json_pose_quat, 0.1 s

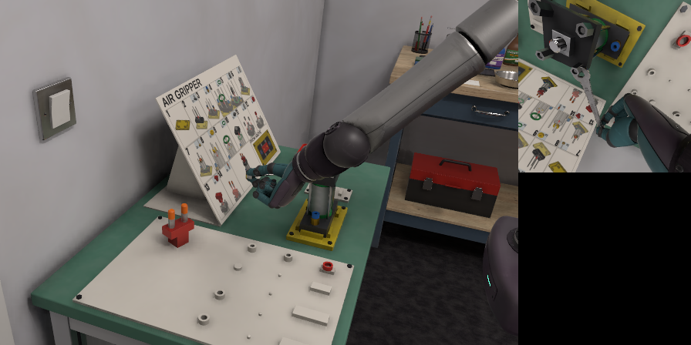R 620 57 133, 96 -26 -10, -10 2 -99, 0, tips 17 41 124, 18 53 125, 6 45 63, -10 43 56, -22 42 51. Base. Camera 344 881 588, 27 -85 -46, -94 -33 6
{"arm": {"position": [0.620, 0.057, 0.133], "rotation": [0.406, -0.454, 0.588, -0.533], "gripper": 0.000, "thumb": [0.017, 0.041, 0.124], "index": [0.018, 0.053, 0.125], "middle": [0.006, 0.045, 0.063], "ring": [-0.010, 0.043, 0.056], "little": [-0.022, 0.042, 0.051]}, "base": [0.000, 0.000, 0.000]}

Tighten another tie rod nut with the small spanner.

{"arm": {"position": [0.616, 0.055, 0.132], "rotation": [0.402, -0.450, 0.591, -0.536], "thumb": [0.013, 0.052, 0.120], "index": [0.019, 0.040, 0.119], "ring": [-0.011, 0.043, 0.056]}}
